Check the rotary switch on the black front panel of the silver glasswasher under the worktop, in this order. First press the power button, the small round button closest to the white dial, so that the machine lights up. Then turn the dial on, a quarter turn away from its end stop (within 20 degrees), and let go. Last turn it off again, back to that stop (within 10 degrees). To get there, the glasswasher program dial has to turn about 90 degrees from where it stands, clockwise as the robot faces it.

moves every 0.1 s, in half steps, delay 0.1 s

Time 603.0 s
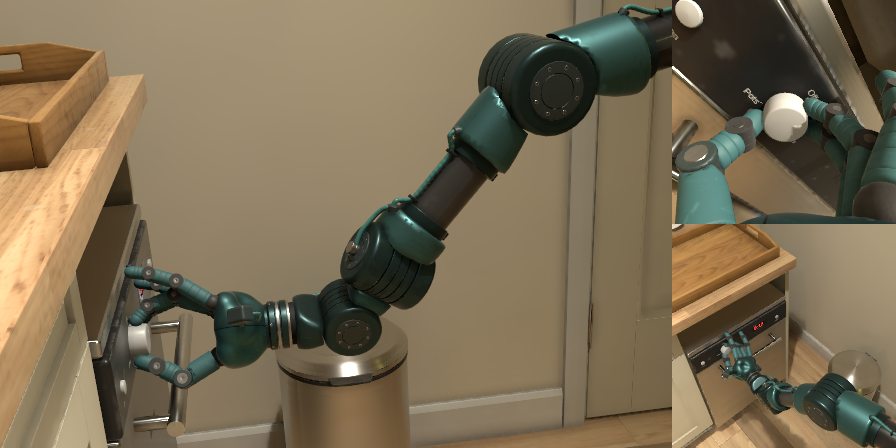C520 R438617481401500487493416553030t500475644i535578645m512523646r488523646l465579645

R502502501540500505500
R500502500540500505500
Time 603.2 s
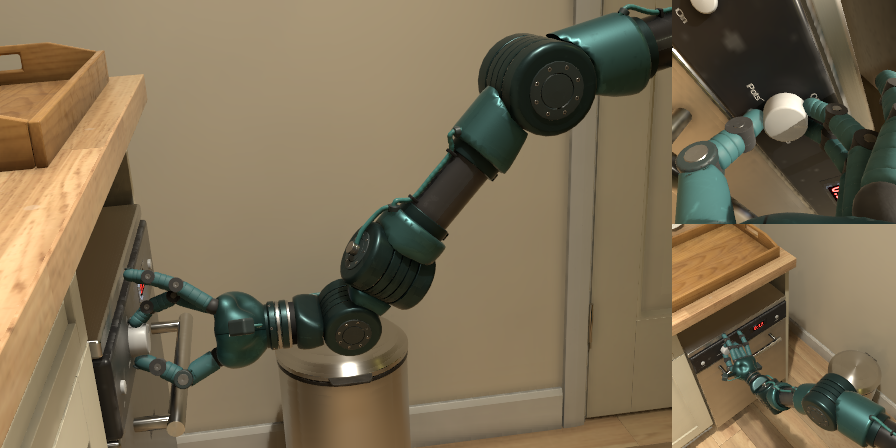C520 R438617481401500487494409541030t500475644i535578645m512523646r488523646l465579645

R500502500538500504500
R500502500535500505500
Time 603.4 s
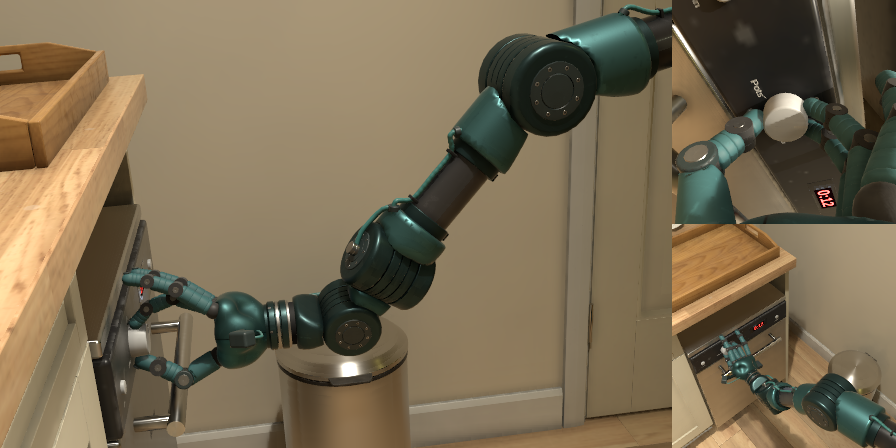C520 R438617481401500487496404528030t500475644i535578645m512523646r488523646l465579645

R500502500531500503500
R500502500527500503500
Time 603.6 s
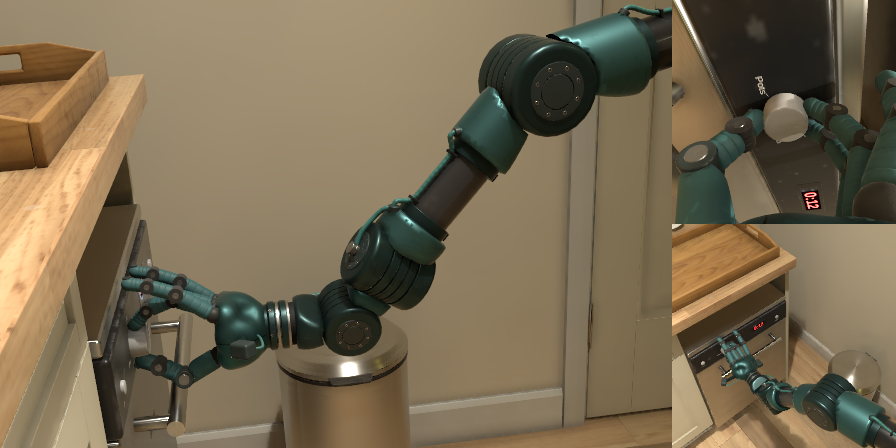C520 R438617481401500487497402519030t500475644i535578645m512523646r488523646l465579645

R500502500521500503500
R500502500514500502500
